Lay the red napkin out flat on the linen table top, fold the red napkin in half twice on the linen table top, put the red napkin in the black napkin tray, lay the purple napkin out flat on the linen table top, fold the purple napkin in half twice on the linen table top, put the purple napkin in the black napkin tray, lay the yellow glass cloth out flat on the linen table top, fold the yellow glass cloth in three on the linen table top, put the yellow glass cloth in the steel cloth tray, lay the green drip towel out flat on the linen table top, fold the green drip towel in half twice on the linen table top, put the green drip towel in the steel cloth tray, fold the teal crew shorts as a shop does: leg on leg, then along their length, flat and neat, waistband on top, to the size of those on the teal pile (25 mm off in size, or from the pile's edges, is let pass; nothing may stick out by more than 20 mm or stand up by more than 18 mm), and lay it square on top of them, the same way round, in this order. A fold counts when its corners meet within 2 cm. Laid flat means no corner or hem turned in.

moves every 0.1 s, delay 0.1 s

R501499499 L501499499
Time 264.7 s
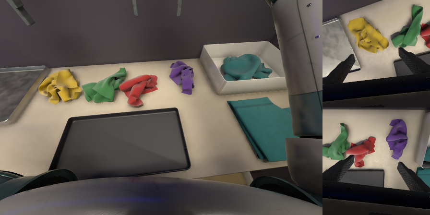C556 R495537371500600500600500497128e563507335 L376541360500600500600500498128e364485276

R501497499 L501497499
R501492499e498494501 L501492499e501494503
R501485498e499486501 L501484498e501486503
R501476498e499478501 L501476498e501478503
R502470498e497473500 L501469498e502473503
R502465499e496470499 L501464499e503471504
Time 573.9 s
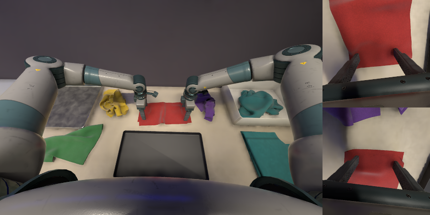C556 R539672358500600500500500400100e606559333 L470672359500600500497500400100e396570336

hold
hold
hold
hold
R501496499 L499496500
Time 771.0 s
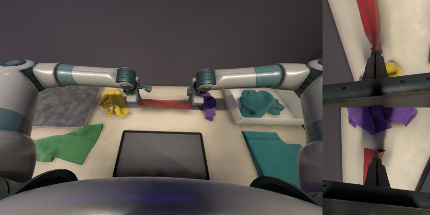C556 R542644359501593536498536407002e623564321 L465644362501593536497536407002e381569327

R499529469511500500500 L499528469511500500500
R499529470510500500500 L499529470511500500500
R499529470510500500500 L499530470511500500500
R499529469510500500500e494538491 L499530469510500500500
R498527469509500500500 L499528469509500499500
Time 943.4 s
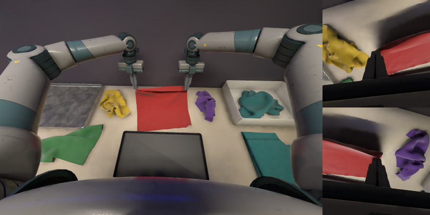C556 R537636379499599486600501506002e601546335 L458636381499599486599499489002e394561335

hold
hold
hold
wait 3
R499499501 L499499505
R498499503501500500500 L499499513501500500500
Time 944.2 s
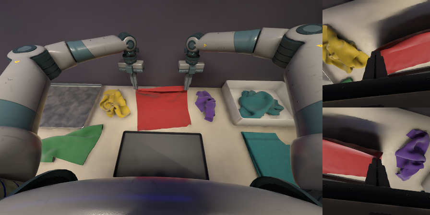C556 R537636379499599486600501506002e600546335 L458636381499599486599499489002e394561336

R496499507502500500500 L498499524502500499500
R494500510503500500500 L497500531503500500500
R495504509 L497504527503500500500
R497510506 L498510517
R500515500499498500500 L499515498500502500500
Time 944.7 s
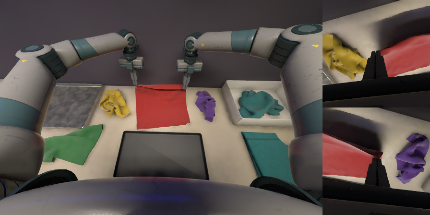C556 R536636383499599488600501506002e598546336 L457637391500599487599499489002e398561337

R502517493497495500500 L500517481497504500500
R503513482497492501500 L500513467496507499500
R503508472497490502500 L501508461496510498500
R503505464497489502500 L501504458497512498500
R502503460497488502500 L501503457497513498500
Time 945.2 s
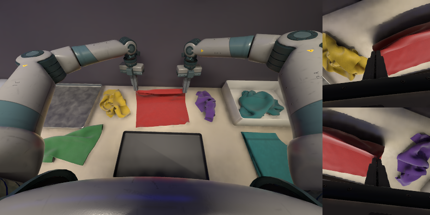C556 R536642377499599485599503514002e599550335 L457643382500599485598497480002e396565335

R501505459499486502500 L501505457498514498500
R501507461500484502500 L500507459500515497500e482504491
R500510462501483503500e515505493 L500509460501517497500
R500511464502483503500 L500510461502517497500
R500509469502485502500 L500509466501515498500
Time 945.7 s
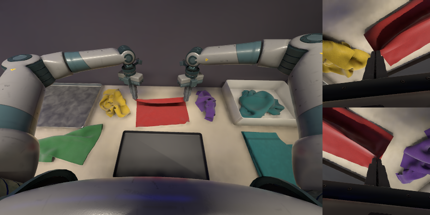C556 R537644362500599485594506535002e607550332 L457645366499599485591494460002e387566331

R500508475501488502500 L500508473501511498500
R500505484 L500504483500507499500
hold
hold
hold
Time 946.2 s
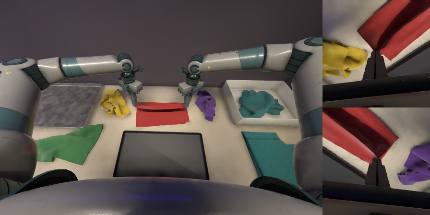C556 R537647354500599486588507547002e610552331 L457648358499599486585493448002e383568329

hold
hold
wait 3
R500499500
R501495505501501500500 L501496501500498500500
R502491512501502499500 L502491503500494500500
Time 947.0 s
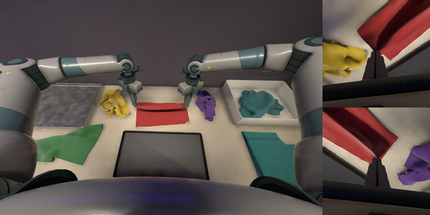C556 R537647354500599486588507547002e610552331 L457648357499599485585493448002e383568329

R503486522500504499500 L504486508500489501500
R504483530500506498500 L504483513500485502500
R503483536500507498500 L504483518500483502500
R503485540501507498500 L504485522501481502500
R503490541501508498500 L503490525501481502500
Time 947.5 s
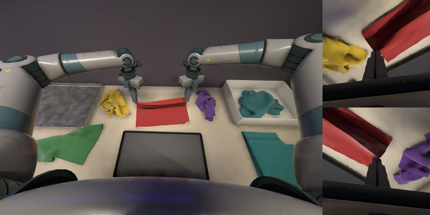C556 R538642364500599486591506541002e608550332 L458643362500599485592494462002e384566330

R502494542501508498500 L502494528501481502500
R501501541501509498500 L500501532500484502500
R499507540501509498500e471508512 L499507535500487501500
R498512538501510498500 L498512537500488501500
R497513532501510498500 L497514533501489502500
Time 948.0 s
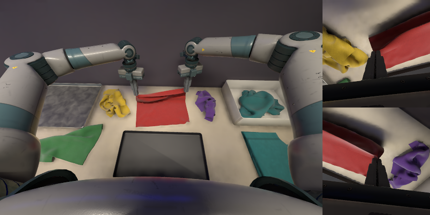C556 R538641381501599486595503530002e599550336 L459641374501599485599497486002e390565333

R498509510500504499500 L499510512500496501500
R501504486499496501500 L501505487499504500500e499502499
R503500467498491502500 L503500467499510498500
R504498457498489502500 L503498457498512498500
R504501455498486502500 L503500455499514498500
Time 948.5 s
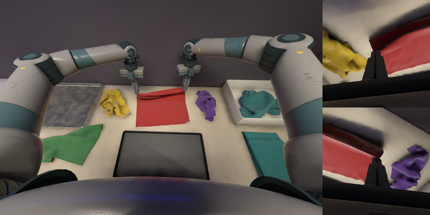C556 R538644384501599485596503528002e596552336 L459645377501599484599497489002e392566333

R503505456500484502500 L503505456500516498500
R504510458501482503500e521501491 L503509458501517497500
R504513459501482503500 L504512458502518497500e487507491
R504515459502482503500 L503515458502518497500
R504516460503483503500 L503517459504518498500
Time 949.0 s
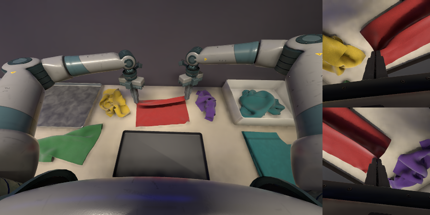C556 R539647367502599486587505549002e606551333 L460647360501599485594494467002e385568330

R504520461504483503500 L502520462504517498500
R503521464504484502500 L502522464505515499500
R502520470504487502500 L502520470504513499500
R501517477503490502500 L502516477503510499500
R501510486502494501500 L501510486502506499500
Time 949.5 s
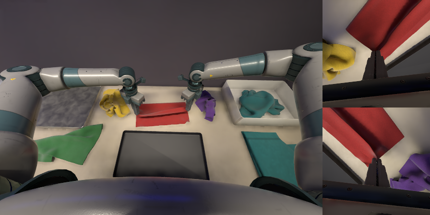C556 R541655352501600491573505568002e613555329 L461656345500600491584495446002e381574326

R501505492
hold
hold
hold
R501500495501499500500 L501500495501501500500
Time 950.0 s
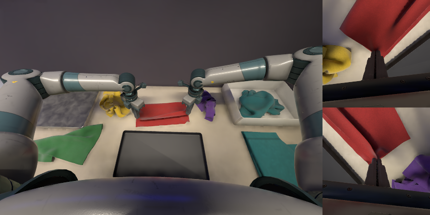C556 R541658348501600493570505572002e615557328 L461659342501600493581495441002e380575325

R501501491 L501501490502502500500
R501503485503497500500 L501503484503503500500
R502504481504496501500 L502505481504504500500
R502507480505495501500 L501507480504505501500
R502509482505495501500 L501510482504505501500
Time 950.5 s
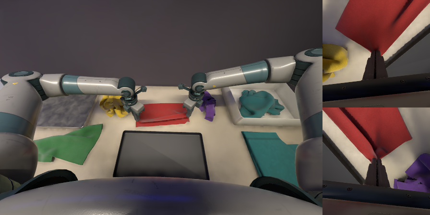C556 R542660344500600496567502574002e616557327 L462660337501600496579497439002e379577324

R502512486 L501511486e501506499
R502513491 L500513490502502500500
R502514495 L500514495
R501513497 L499514497
R501511499 L499511499
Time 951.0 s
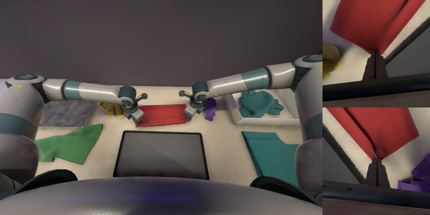C556 R542665340500600500564500576002e618561325 L462666332500600499576500435002e380580324

R500509500 L499508500
L500505500
hold
hold
hold
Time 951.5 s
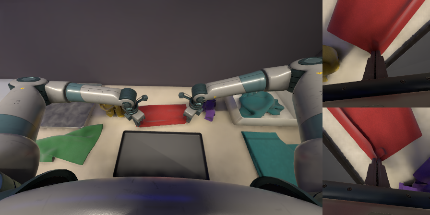C556 R542668340500600500564500576002e618564325 L462669333500600500576500435002e380582323

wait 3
R500500499500500500514 L500500499500500500515
R500501499500500500505 L500500499500500500505
L500501499500500500492
R500501499500500500494 L500501499500500500505
R500501499500500500511 L500501499500500500511
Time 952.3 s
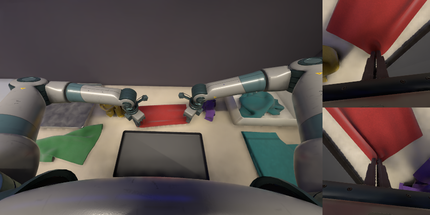C556 R542669340500600500565500576005e618564325 L462669333500600500576500435004e380582323

R500501499 L500501499
R500501499500500500511 L500501499500500500511
hold
R500500499501500500508 L500499499500500500508
R500494499 L500493499
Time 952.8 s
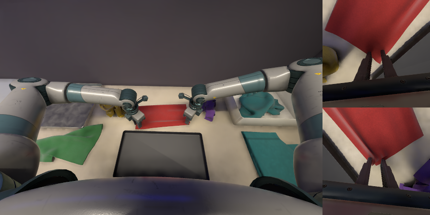C556 R542669340500600500564500576027e617564325 L462670333500600499576500435026e380583323

R500486499500500500505 L500485499500500500505
R500478499 L500479499
R500474500 L500475499
R499467506 L501467505
R497459513 L503459512e502474510
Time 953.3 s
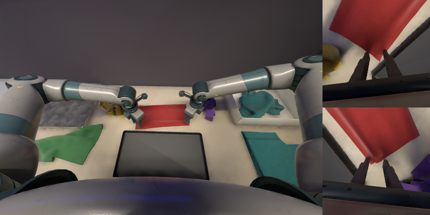C556 R542664340500600500564500576040e619561325 L462664333500600499576500435039e379580323

R497458517e497471504 L504459516
R497464516 L504464516
R498476511 L503476511
R499487505 L502487506
hold
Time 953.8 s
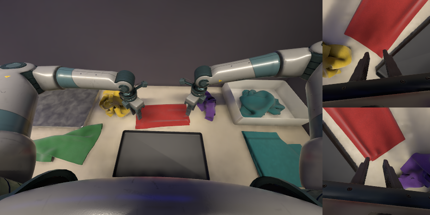C556 R541648346500600500564500576040e618550326 L463649338500600499576500435039e380569327

hold
L500499499
hold
R500499500501501500505
R500499500501505500500
R501500501500510500500
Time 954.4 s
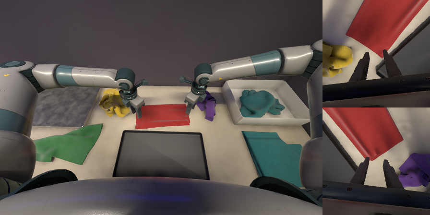C556 R541647346500600500565500576045e618549326 L463648339500600499576500435039e380569327

R501500502500516500500
R502500503500521500500
R501500503500523500500
R501501503500524500503
R501501503500524500500
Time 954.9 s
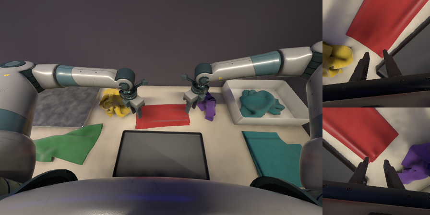C556 R542647348500600500582500557046e619550326 L463648339500600499576500435039e380569327

R502502503500524500500
R502502503500524500500
R502503503500524500504
R501503503501524500500e500503500
R501504503501524500500
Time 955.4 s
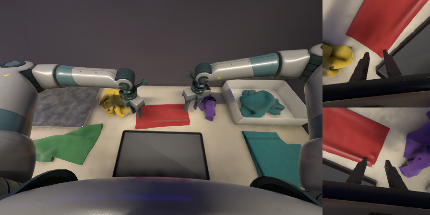C556 R542649349500600500597500526052e619553325 L463648339500600499576500435039e380569327

R501504502500524500500
R501505502500524500504
R501504503500524501500
R501505503500524500500
R501506502500524500500
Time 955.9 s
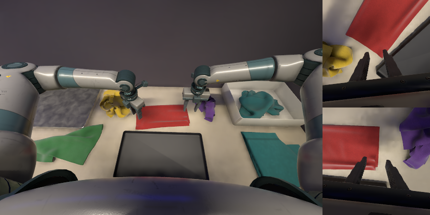C556 R543653351500600500600500491056e619557325 L463650339500600499576500435039e380570327

R501506501501524500504
R501506501501524500500e499505501
R501506501501524500500
R501506502500524500500
R500506502500524501504
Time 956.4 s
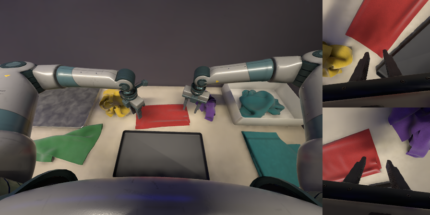C556 R543654352500600501591500458060e619557325 L463648339500600499576500435039e380569327

R501507501500524501500
R501508501500524500500
R501508501500524500500
R500508501500524500505
R500508500501524500500
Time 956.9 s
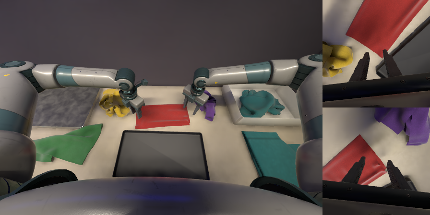C556 R544657353500600500571500429069e619561325 L463648339500600499576500435039e380569327

R500509499501524500500
R500509499500524500500
R500509500500524500504e498508500
R500509499500524500500
R500511499501521500500
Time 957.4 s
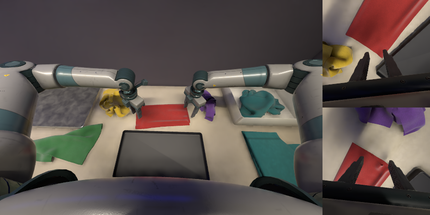C556 R544661353500600501542501409073e619565324 L463648339500600499576500435039e380569327

R500513499
R500515499
R500516499500502500500
R500515499
R500513500
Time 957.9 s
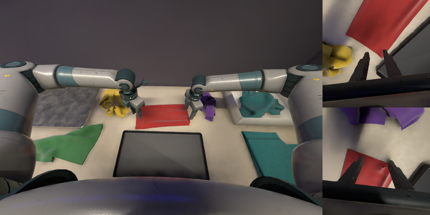C556 R544668353500600501528501404073e618569324 L463648339500600499576500435039e380569327

R500510500
hold
hold
hold
R500501499500500500504
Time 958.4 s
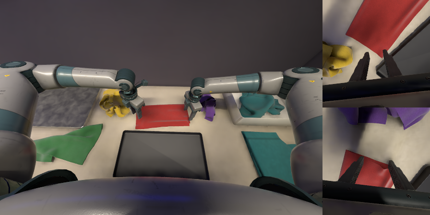C556 R544671354500600501528501404073e617572324 L463648339500600499576500435039e380569327

hold
R500501500500500500505
R500501501
R500501501500500500504
R500501502
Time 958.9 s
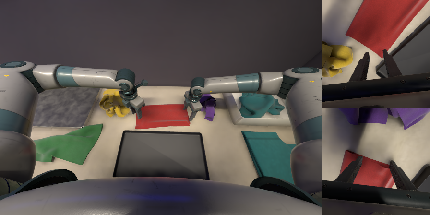C556 R544671354500600501528501404083e617572324 L463648339500600499576500435039e380569327

R500501501500500500504
R500501502
R500501502500500500504
R500501502
R500501502
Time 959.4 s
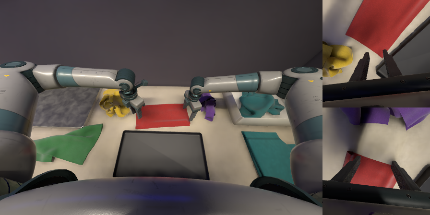C556 R543671355500600501528501404091e617572325 L463648339500600499576500435039e380569327

hold
R500501501
R501501501
hold
hold
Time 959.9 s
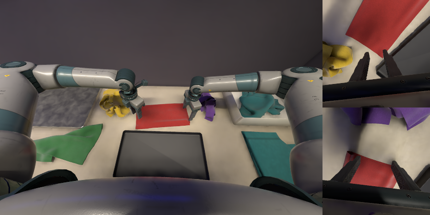C556 R543671356500600501528501404091e616572325 L463648339500600499576500435039e380569327

hold
R501501500501500500504
R500501500
hold
hold
R500501500500500500504
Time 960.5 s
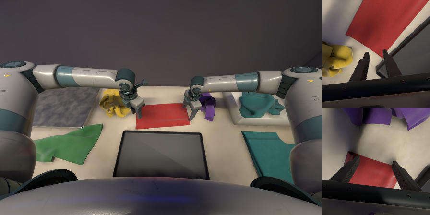C556 R543671356500600501528501404094e616572325 L463648339500600499576500435039e380569327

hold
R500501501500500500504
hold
R500501502501500500504
R500501502
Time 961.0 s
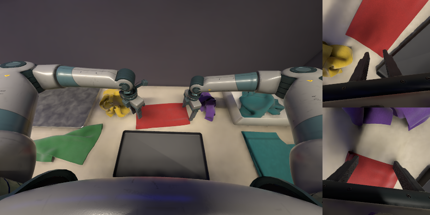C556 R543671356500600501528501404105e616572325 L463648339500600499576500435039e380569327

R500501502
R500501502
hold
hold
R500501500
